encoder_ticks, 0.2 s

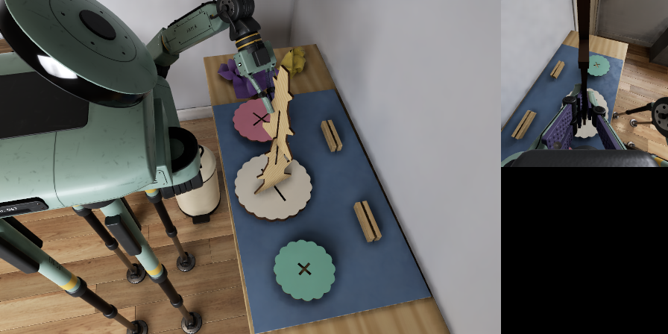R joints -102 96 42 118 -150 -89 31, 489 74 355, 24 -66 -71, -94 -34 0, 5. Torso joints 616. Base. Camera 313 -532 999, 11 55 -82, 98 -19 0
890,3141,2528,3394,340,1033,2398,5,616,0,0,2048

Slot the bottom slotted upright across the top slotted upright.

880,3127,2543,3416,349,1043,2407,0,615,0,0,2048
